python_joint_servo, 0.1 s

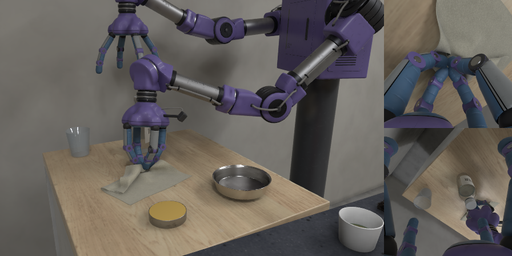R joints 77 -21 38 108 156 20, 737 0 275, 0 0 -100, -36 93 0, 195, tips 0 -110 179, 109 0 179, 0 109 179, -109 0 179. L joints 39 -3 71 33 -133 -19, 707 287 25, 8 22 -97, -42 89 17, 2, tips 0 10 178, 13 0 177, -2 -12 176, -12 -1 177. Camera 721 1176 401, -17 -94 -29, -99 17 0
right.servo_j([1.336, -0.375, 0.672, 1.877, 2.724, 0.357])
right.gripper.move(0.195)
right.move_thumb(0.000, -0.110, 0.179)
right.move_index(0.109, 0.000, 0.179)
right.move_middle(0.000, 0.109, 0.179)
right.move_ring(-0.109, 0.000, 0.179)
left.servo_j([0.681, -0.057, 1.242, 0.572, -2.322, -0.340])
left.gripper.move(0.002)
left.move_thumb(0.000, 0.010, 0.178)
left.move_index(0.013, 0.000, 0.177)
left.move_middle(-0.002, -0.012, 0.176)
left.move_ring(-0.012, -0.001, 0.177)

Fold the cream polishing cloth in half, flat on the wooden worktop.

right.servo_j([1.337, -0.375, 0.670, 1.879, 2.722, 0.360])
left.servo_j([0.688, -0.049, 1.307, 0.658, -2.435, -0.314])
left.gripper.move(0.000)
left.move_thumb(0.000, 0.000, 0.171)
left.move_index(-0.002, 0.000, 0.168)
left.move_middle(0.000, 0.002, 0.168)
left.move_ring(0.004, 0.000, 0.168)
